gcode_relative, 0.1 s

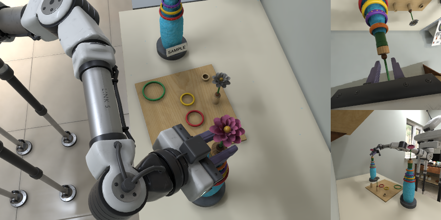R 798 -414 345, 80 39 -46, -44 90 0, 30. Camera 682 -585 817, 4 47 -88, 99 -14 -3

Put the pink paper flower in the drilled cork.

G91 G1 X-3.0 Y-0.8 Z0.0 A0.0 B0.0 C0.0 S34.2
